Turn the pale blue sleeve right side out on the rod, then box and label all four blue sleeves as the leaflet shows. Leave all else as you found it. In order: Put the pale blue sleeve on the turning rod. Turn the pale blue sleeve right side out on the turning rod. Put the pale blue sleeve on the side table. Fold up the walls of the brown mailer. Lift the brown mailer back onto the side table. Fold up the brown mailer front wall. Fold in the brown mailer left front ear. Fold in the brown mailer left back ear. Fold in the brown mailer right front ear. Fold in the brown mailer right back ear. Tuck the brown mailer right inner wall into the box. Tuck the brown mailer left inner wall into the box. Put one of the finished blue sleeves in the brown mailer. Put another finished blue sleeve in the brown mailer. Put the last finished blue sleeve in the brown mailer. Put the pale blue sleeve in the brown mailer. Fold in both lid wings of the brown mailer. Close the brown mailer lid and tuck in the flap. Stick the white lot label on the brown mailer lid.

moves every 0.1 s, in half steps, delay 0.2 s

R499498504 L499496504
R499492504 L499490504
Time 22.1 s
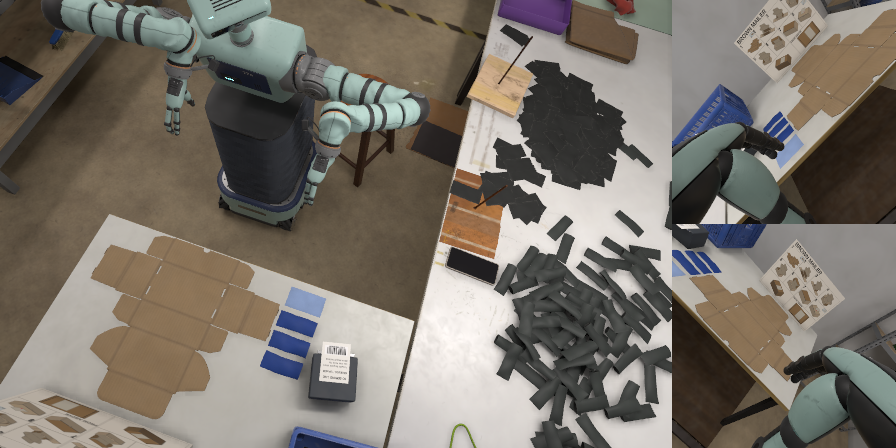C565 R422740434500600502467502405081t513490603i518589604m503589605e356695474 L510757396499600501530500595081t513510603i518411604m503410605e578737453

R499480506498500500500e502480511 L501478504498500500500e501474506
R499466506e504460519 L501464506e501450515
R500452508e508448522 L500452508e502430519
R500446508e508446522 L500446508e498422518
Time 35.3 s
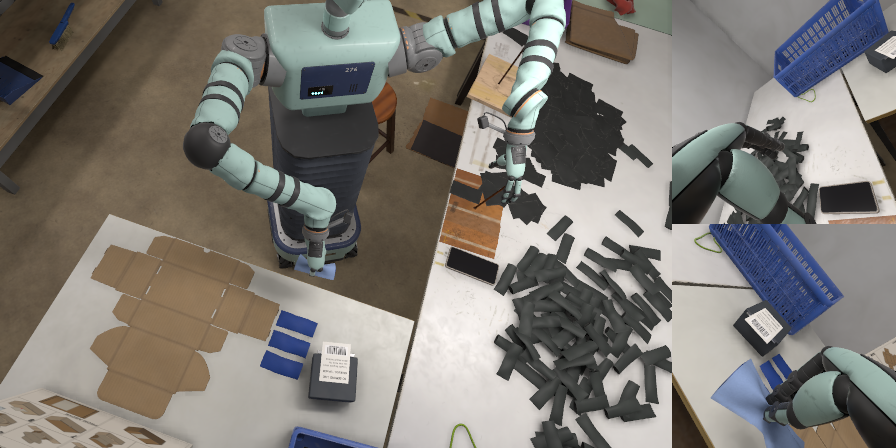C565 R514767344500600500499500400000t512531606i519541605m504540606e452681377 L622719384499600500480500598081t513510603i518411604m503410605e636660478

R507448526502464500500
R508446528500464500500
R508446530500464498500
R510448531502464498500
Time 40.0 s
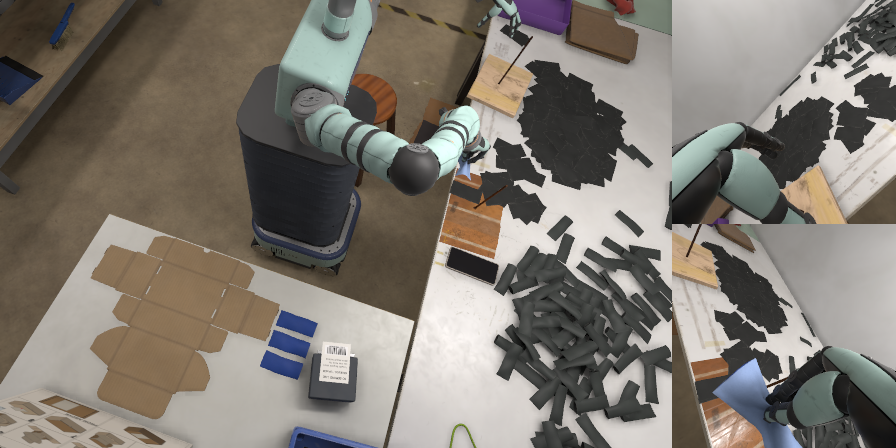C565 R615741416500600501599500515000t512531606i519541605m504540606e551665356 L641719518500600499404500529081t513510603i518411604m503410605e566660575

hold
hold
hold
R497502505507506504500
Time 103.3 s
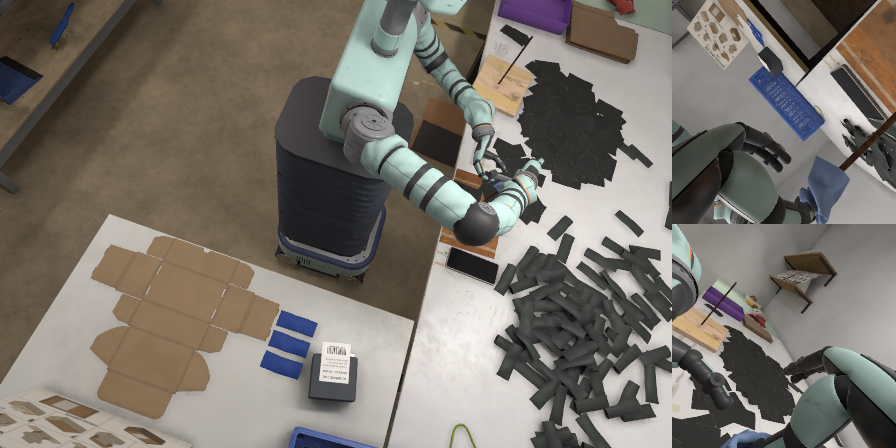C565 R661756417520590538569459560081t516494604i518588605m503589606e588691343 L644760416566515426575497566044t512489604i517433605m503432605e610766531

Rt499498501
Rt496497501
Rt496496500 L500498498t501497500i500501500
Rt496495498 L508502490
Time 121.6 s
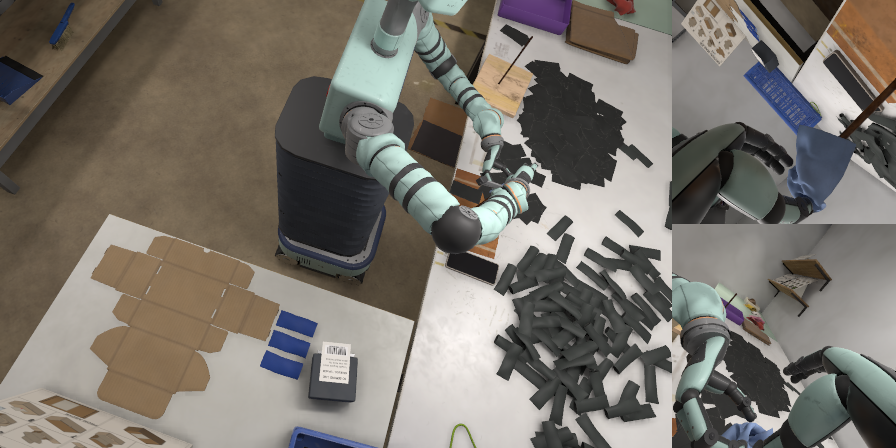C565 R648746405521590538569459560081t513490603i518588605m503589606e573680334 L651761408566515426575497566035t513484604i518438605m504436605e615764523

Lt500496500i500505500m500505500
L500496502t500497500
Lt500498500i500501500m500501500
Lt500495499i500503499m500501500
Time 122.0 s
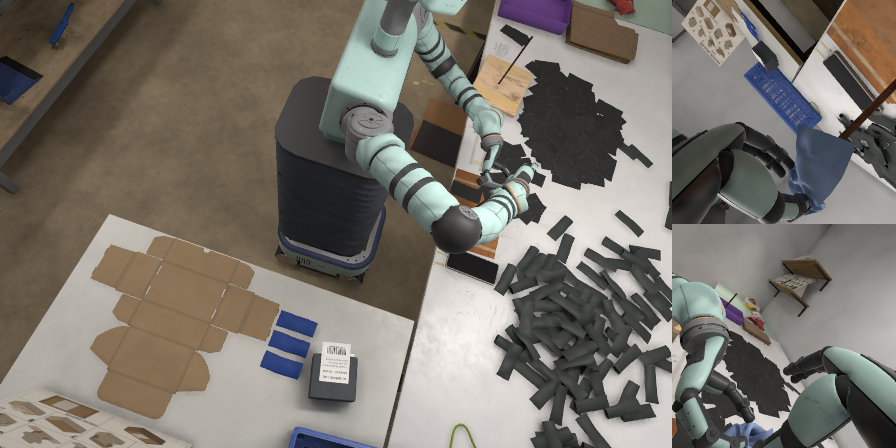C565 R648746405521590538569459560081t513490603i518588605m503589606e573680334 L651761409566515426575497566025t513480604i518443605m504441605e615764524

Lt500499500i500501500m500502500
Lt500498500i500502500m500501500
Lt500497500i500503500m500501500
Lt500496499m500501499
Lm500502500
Li500502500
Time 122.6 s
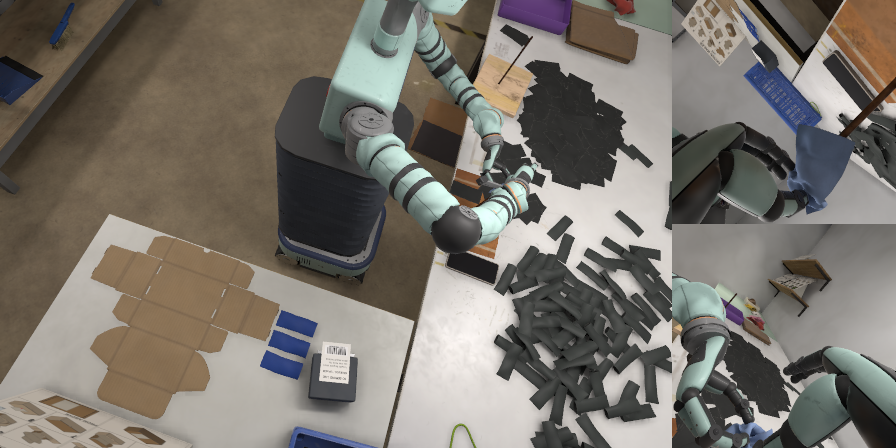C565 R648746405521590538569459560081t513490603i518588605m503589606e573680334 L651761409566515426575497566020t513477604i518446605m504443605e615764524

Lt500501500i500501500
hold
Lt500501501
hold
Lt500497500i500502500m500501500
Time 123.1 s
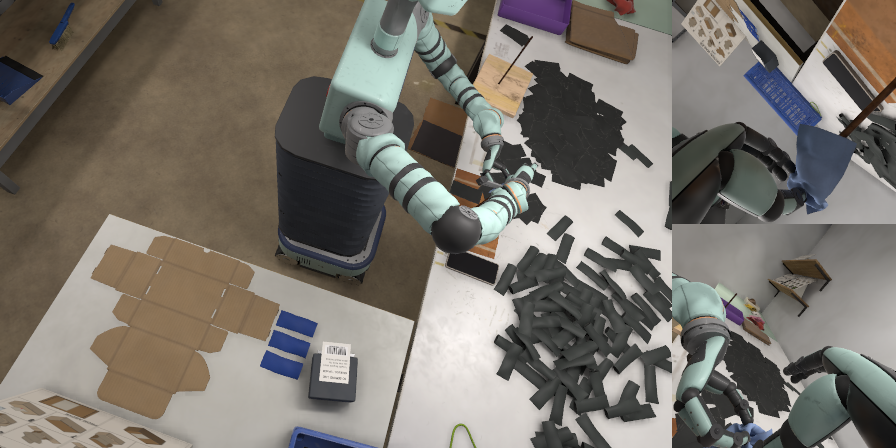C565 R648746405521590538569459560081t513490603i518588605m503589606e573680334 L651761409566515426575497566016t513475604i518448605m504445605e615764524

Lt500496499
Li500503499m500502499
Lt500497499
Lt500498500m500502500
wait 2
Lt500499500i500501500
Lm500501500
Lt500499500
Lt500498500i500501500
Lm500501500
Li500502500
Lm500501500
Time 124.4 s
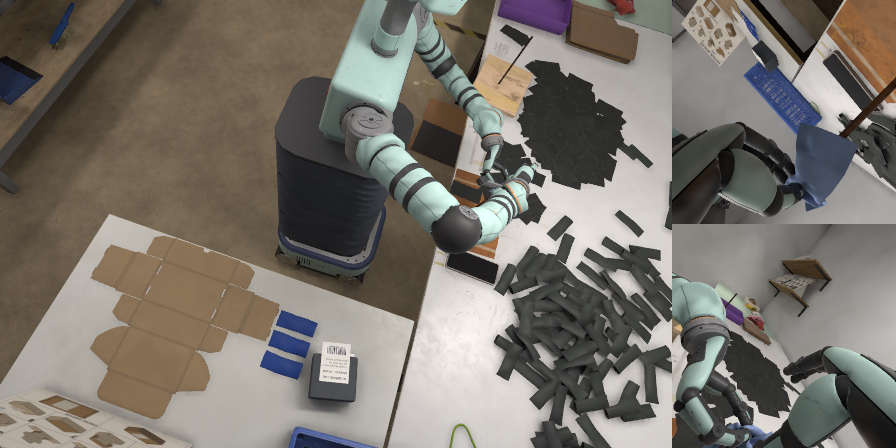C565 R648746405521590538569459560081t513490603i518588605m503589606e573680334 L651761409566515426575497566007t513470604i518452604m504449605e615764524

Lt500498500i500502500m500501500
Lm500501500
R498496500 Lt500497499i500502500m500501500
R477494485 L498494502m500502500
R446490464498500498500t500502501i500499500m500499500 L498488502t501497499i500502499
R437492460496496489500t500501501 L496484499
R449498469495492483500t500503501i500499500 L496482499
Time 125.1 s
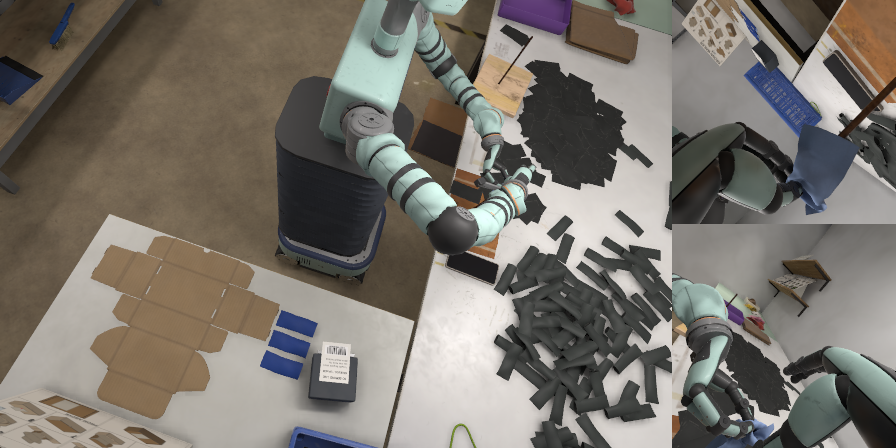C565 R643745401522590538569459560081t513490603i518587605m503589606e567679331 L651760409566515426575497566003t513468603i518454605m504451605e615764524

R466504478495488476500m500498500 L498480500
R475508484491486474500t500503501m500499500 L500476498
R480512488490486471500t500503501i500501500 L502472498
R481516492492486470500t500506502 L502470498
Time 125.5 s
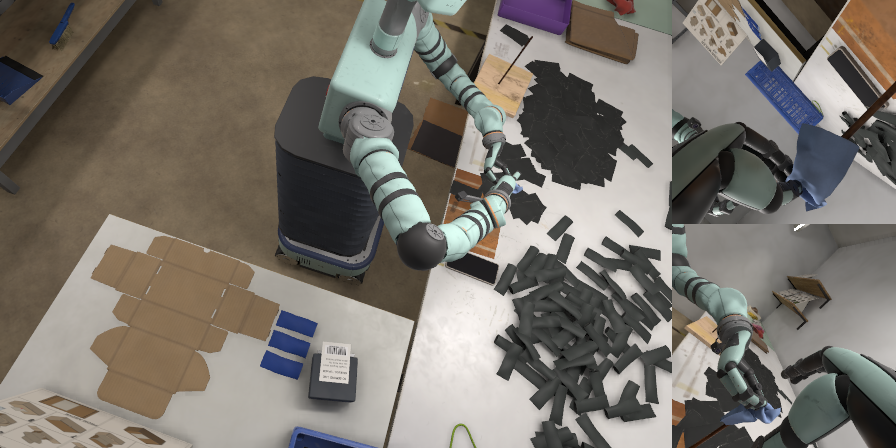C565 R635746395534587536556451567080t513493604i518583606m503587606e555685326 L651756408566515426575497566002t513467603i518454604m504452605e616763523

R481516494492486470500t500503500m500497500 L500466498e516488493
R481516494491486467500t500503500i500499500m500496500 L499464496e516486493
R481514494491486467500t500502499i500499499m500496500 L498466498
R481514494491486467500t500502499i500498499m500496499 L500466498
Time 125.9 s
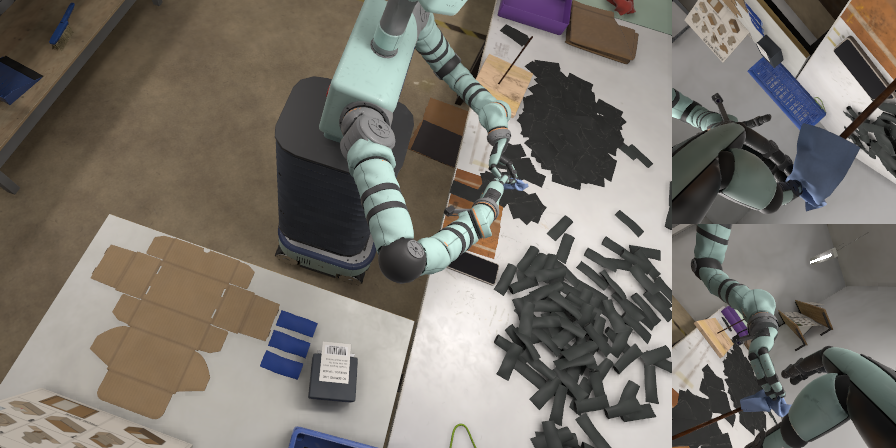C565 R631750393550580534536445576074t513497605i518583606m503585605e548696322 L651750407566515426575497566002t513467603i518454604m504452605e619761521

R483514494491486467500t500503500i500498499m500496500 L500476500
R485516495493486468500t500504500i500496500m500495500
R483516494491486467500t500504500i500495500m500495500
R483516494491486467500t500504500i500495500m500495500
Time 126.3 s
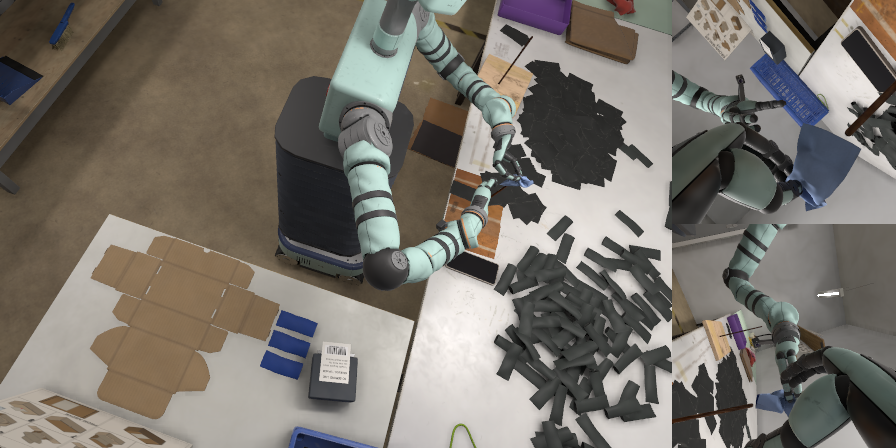C565 R628753391565567535513444582066t513501605i518579605m503580605e543704321 L652745407566515426575497566002t513467603i518454604m504452605e620760520

R483514494490486469500t499504500i500495500m500495500
R485514493490486469500i500499500m500499500
R485516493491486467500t499500500i500499500m500499500
R487518493491486467500t500504500i500495500m500495500
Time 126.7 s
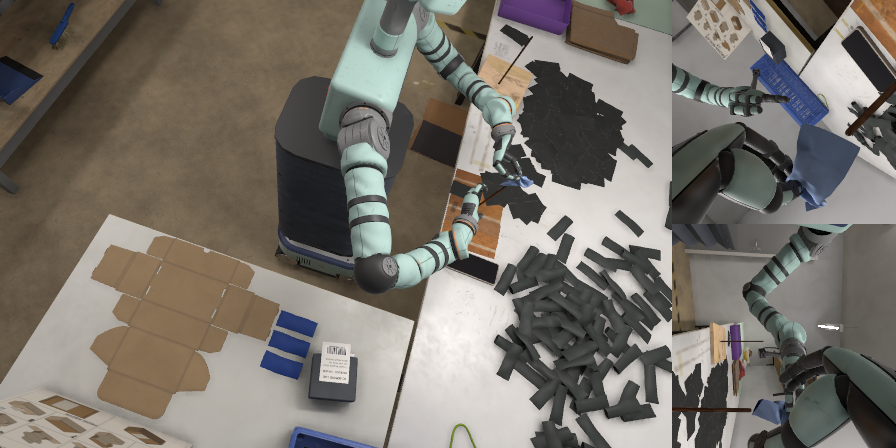C565 R625757389576553539491450586056t513505605i518574605m503574605e539709321 L652746407566515426575497566002t513467603i518454604m504452605e620760520

R487518495491486467500
R485516495490486469500i500495500m500495500
R485514493490486469500t500504500i500495500m500495500
R486516491491486467500t500504500i500495500m500495500
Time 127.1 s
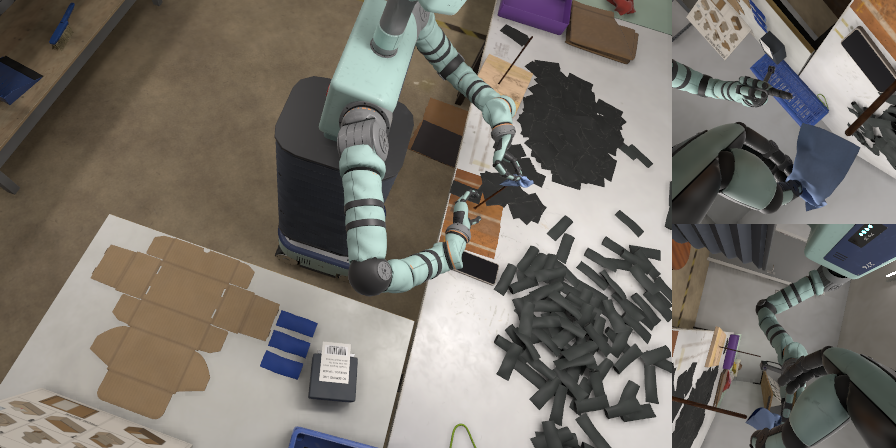C565 R623760388582538543473459587049t513508605i517570605m503570605e538713322 L652746407566515426575497566002t513467603i518454604m504452605e620760520

R487516493491486467500t500504500i500496500m500495500
R489516496490486469500t500504500i500496500m500496500
R489516494490486469500t500504500i500496500m500496500
R489514494491486467500t500504500i500496500m500496500
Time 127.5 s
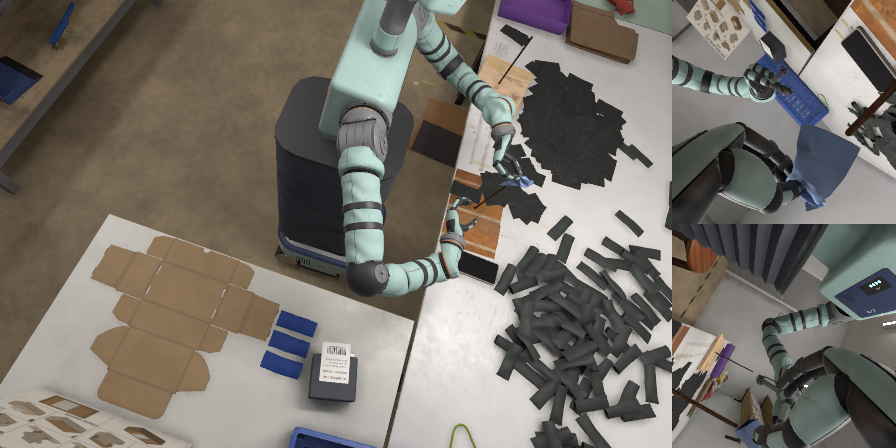C565 R620764386584519551453477585038t513513605i517564605m504564605e537719323 L652746407566515426575497566002t513467603i518454604m504452605e620760520

R489514494491486467500t500504500i500496500m500496500
R489514496490488469500t500501500i500499500m500499500
R493510496492492478500t500505499i500497499m500498499
Rt500503500i500499500m500499500
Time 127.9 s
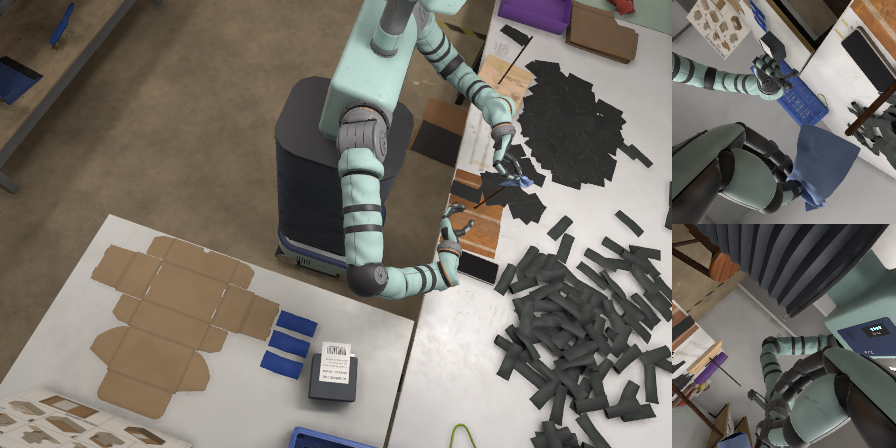C565 R618768384581502559441496581030t513517605i517559605m504559605e537724324 L652746407566515426575497566002t513467603i518454604m504452605e620760520

Rt500504500i500498500m500499500
R497496503t500499500i500501500m500500501
Rt500499500
Rt500499500
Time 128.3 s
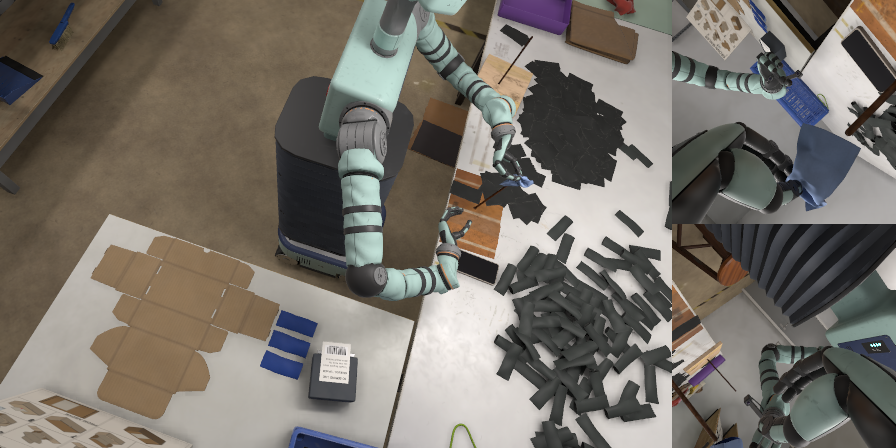C565 R618768384580500560440499580025t513521604i517558605m504559605e538725324 L652746407566515426575497566002t513467603i518454604m504452605e620760520

hold
R499496504 L499496504
hold
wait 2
Le515486507
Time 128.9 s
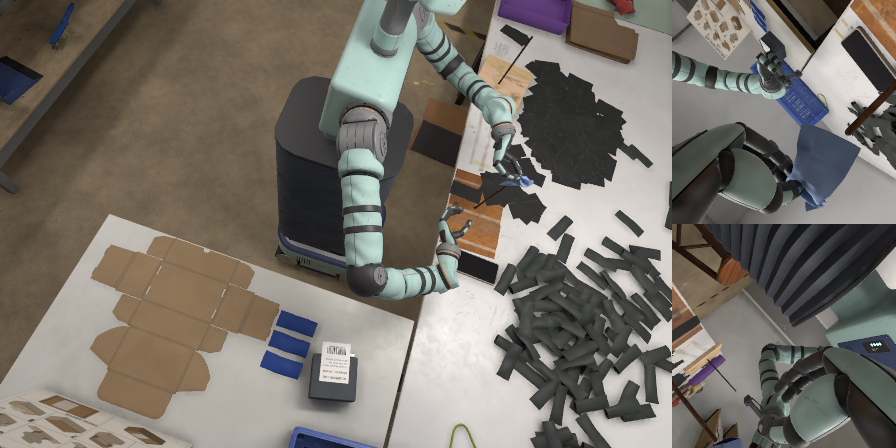C565 R618768384580500560440499580027t513520604i517559605m504559606e538725324 L652745407566515426575497566002t513467603i518454604m504452605e620760520

Le531468519
Le536456522
L499496504495500505500e525468518
L497496503485498515500e500500508
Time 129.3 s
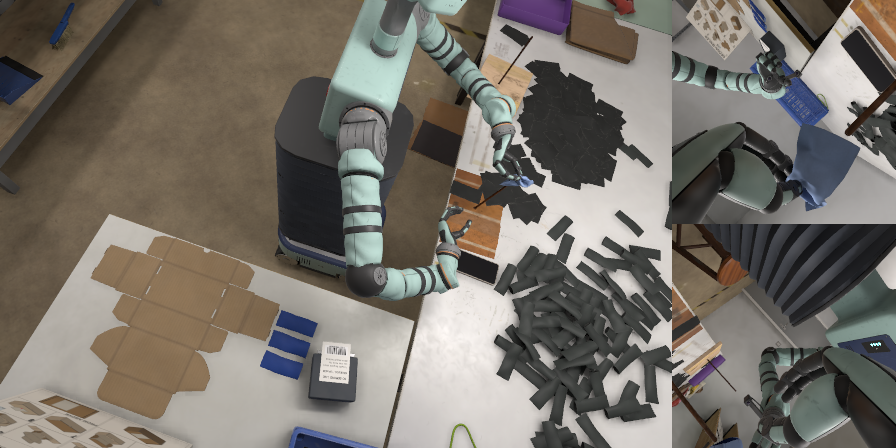C565 R618768384580500560440499580027t513520604i517559605m504559606e538725324 L652746407566515427575497567002t513467603i518454604m504452605e625754523

L495498503479496524500
R500496502 L495496503476494528500
L495496503476494528500e474524499
L496496501474494527500
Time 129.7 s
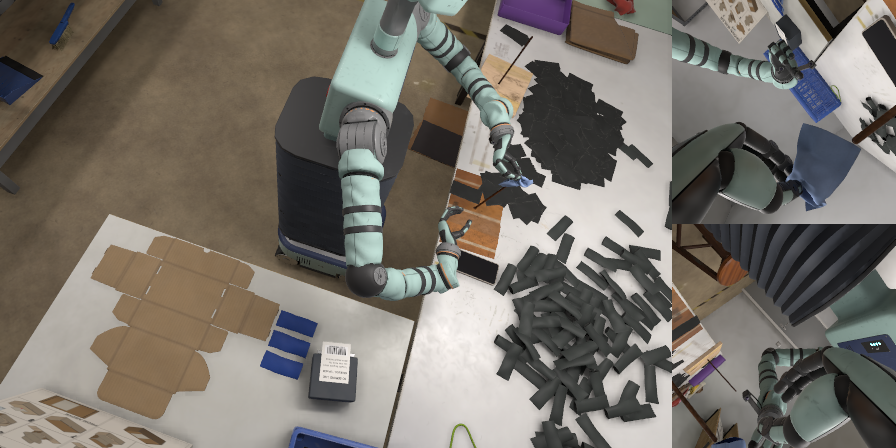C565 R618768384580500560440499580027t513520604i517559605m504559606e538725324 L652745407566515426571518568002t513467603i518454604m504452605e622758524

L497496503474494527500
L499498504476496528500e495504505
L499496504476496528500
L497494503474494527500
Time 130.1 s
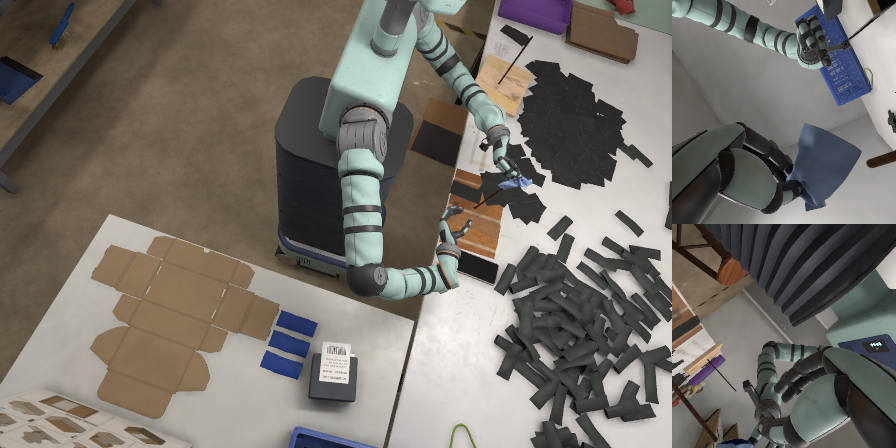C565 R618768384580500560440499580027t513520604i517559605m504559606e538725324 L652745407565515426562545564002t513467603i518454604m504452605e618761524

L495494503474494525500
L495496503476494526500
L495496503476494528500
L495494505474496527500
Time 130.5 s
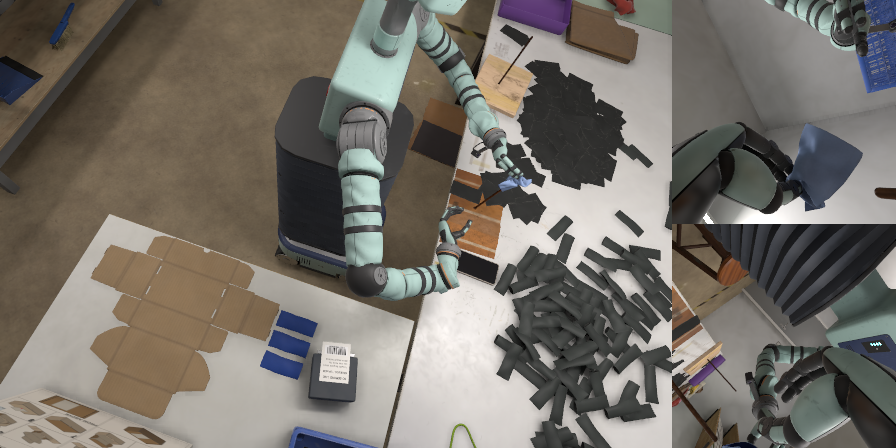C565 R618768384580500560440499580027t513520604i517559605m504559606e538725324 L652745408566515426547568556002t513467603i518454604m504452605e620759525

L495496505474496525500
L495496503476494526500
L497496503476494528500
L497498505476494528500
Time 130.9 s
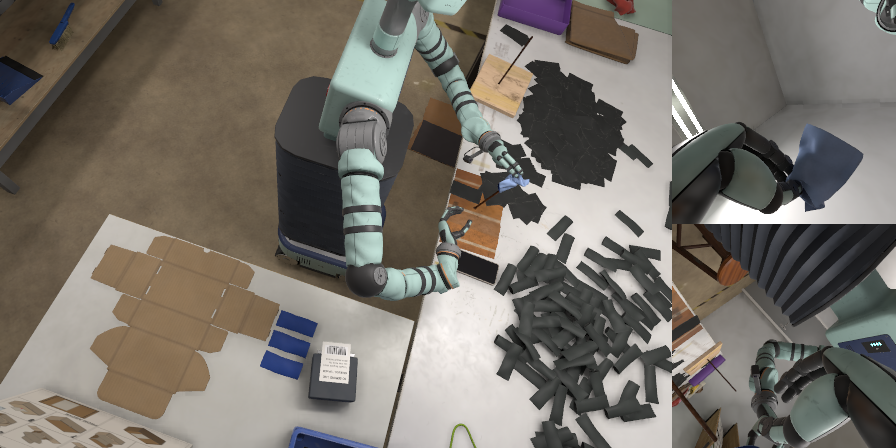C565 R618768384580500560440499580027t513520604i517559605m504559606e538725324 L651745408565515426529586543002t513467603i518454604m504452605e615764523

L497500503476494528500
L497498503474494527500
L497498503474494527500
L497498503476494526500
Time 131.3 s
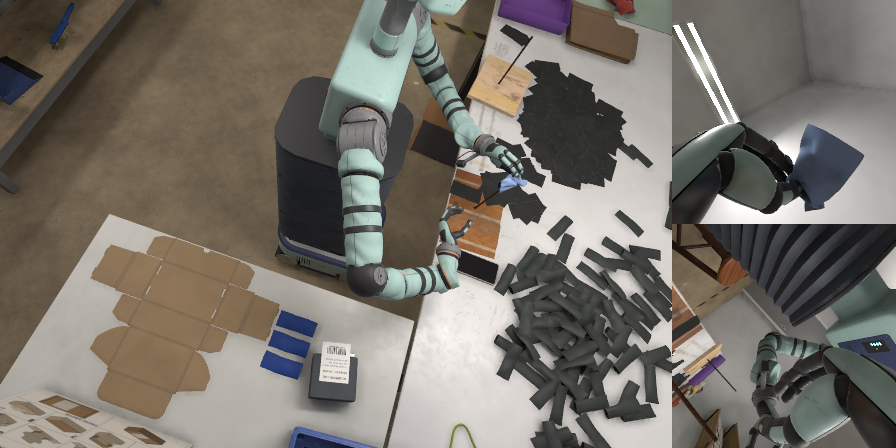C565 R618768384580500560440499580027t513520604i517559605m504559606e538725324 L651746409565515426511595529002t513467603i518454604m504452605e609768520

L497498503476494526500
L497500505476494528500
L499498506476494528500
L499498504474494527500
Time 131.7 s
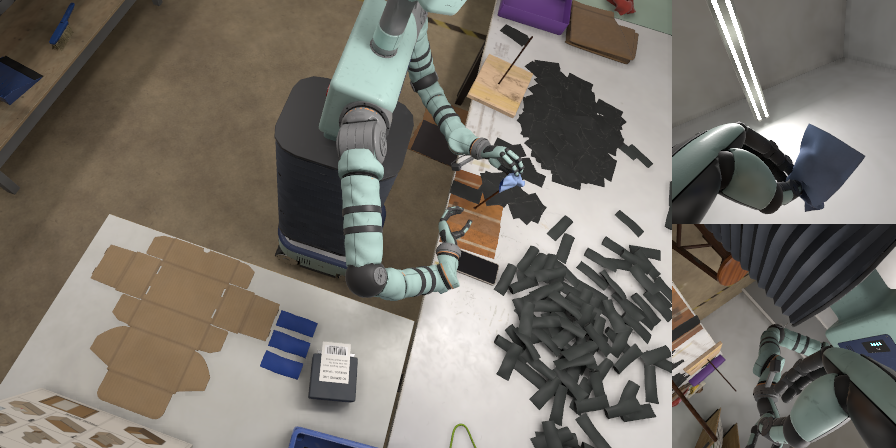C565 R618768384580500560440499580027t513520604i517559605m504559606e538725324 L651746409565515426487599508002t513467603i518454604m504452605e599774514

L497500503474494527500
L497498503476494528500
L497498503476494526500
L497498503476494526500
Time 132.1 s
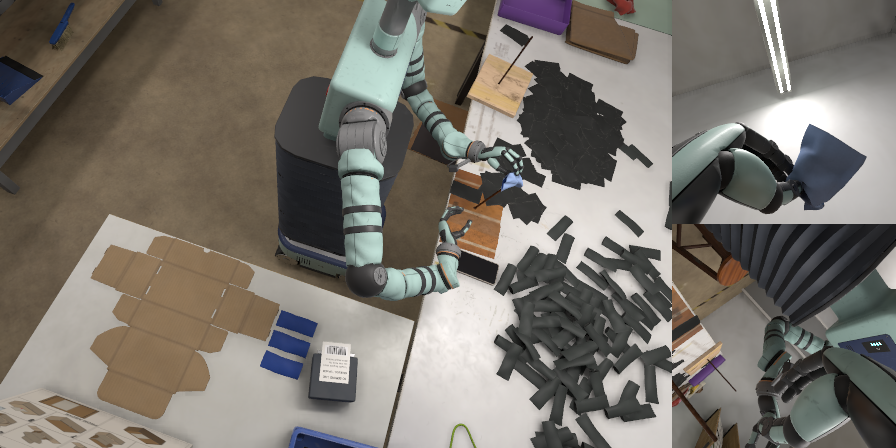C565 R618768384580500560440499580027t513520604i517559605m504559606e538725324 L651747410565514426466593488002t513467603i518454604m504452605e590778507

L497498503476494528500
L497498503474496527500
L497498505474494527500e477500475
L497498503476494528500e492498482
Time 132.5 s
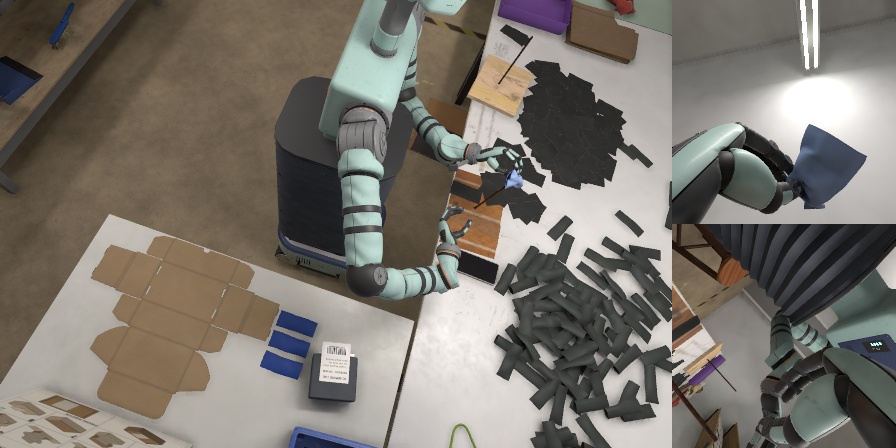C565 R618768384580500560440499580027t513520604i517559605m504559606e538725324 L650747410565514425451583473002t513467603i518454604m504452605e583779502

L497498503476494528500e499498484
L497498503476494528500e501498484
L497500503476494528500e503496484
L497498505476494526500e503496484
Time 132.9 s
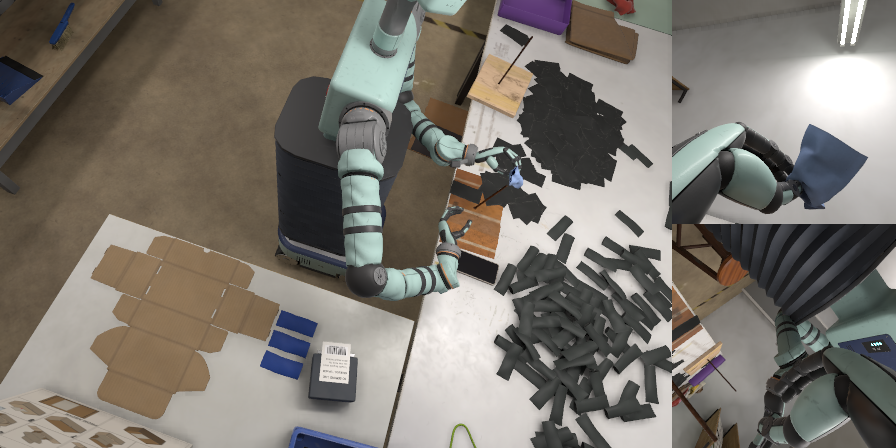C565 R618768384580500560440499580027t513520604i517559605m504559606e538725324 L650748410565513426435561454001t513467603i518454604m504452605e580779497

L497496505476494526500e503496484
L497498503476496528500e506496483
L497498503476496528500e506494483
L497496503484496519500
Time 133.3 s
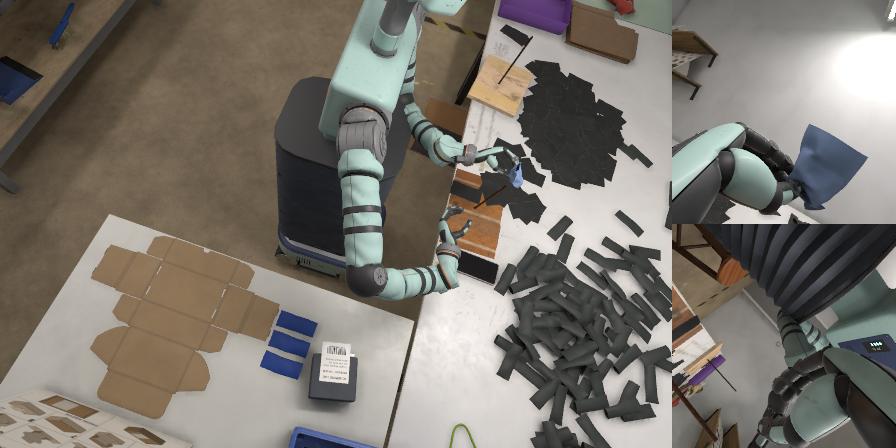C565 R618768384580500560440499580027t513520604i517559605m504559606e538725324 L649748410566513426427537442001t513467603i518454604m504452605e581778494

L498496502e502496492
Le506498499
hold
hold
